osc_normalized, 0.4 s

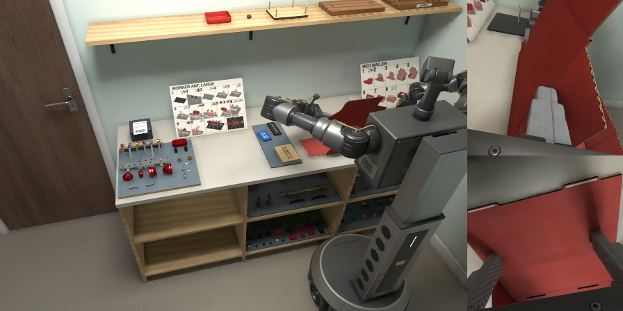R 482 -291 817, 1 33 -94, -100 4 0, 100. L 529 69 970, -15 -93 -34, -99 16 0, 0. Base. Camera -801 983 2037, 72 -20 -66, -27 -96 0

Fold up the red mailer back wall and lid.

[0.000, 0.000, 0.000, 0.000, 0.000, 0.000, -0.82, -0.230, 0.015, -0.092, 0.006, -0.001, 0.121, 0.99, 0.000, 0.000, 0.000]
